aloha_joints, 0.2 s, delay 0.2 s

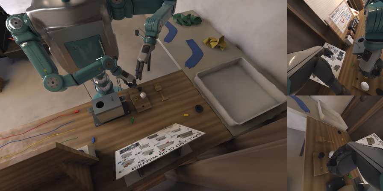R joints 60 -3 -88 97 29 -72 54, 335 179 129, -4 4 -100, 68 73 0, 23, tips 15 28 124, 24 66 125, 7 66 125. L joints 76 84 -66 134 83 -50 12, 400 244 311, 12 -10 -99, -74 66 -16, 96, tips 15 22 117, 21 -115 119, 4 -116 120. Torso joints 369. Base. Camera 852 53 863, -47 21 -86, 40 92 0
[1.331, 1.458, -1.156, 2.344, 1.456, -0.875, 0.202, 1.00, 0.015, 0.022, 0.117, 0.021, -0.115, 0.119, 0.004, -0.116, 0.120, 1.052, -0.059, -1.530, 1.700, 0.508, -1.263, 0.939, 0.24, 0.015, 0.028, 0.124, 0.024, 0.066, 0.125, 0.007, 0.066, 0.125, 0.369, 0.000, 0.000, 0.000]

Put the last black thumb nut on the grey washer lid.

[1.209, 1.474, -1.236, 2.345, 1.422, -0.779, 0.053, 1.00, 0.015, 0.022, 0.117, 0.021, -0.115, 0.118, 0.004, -0.116, 0.120, 1.136, 0.115, -1.430, 1.816, 0.896, -1.106, 0.597, 0.08, 0.016, 0.041, 0.121, 0.023, 0.059, 0.123, 0.006, 0.059, 0.122, 0.369, 0.000, 0.000, 0.000]
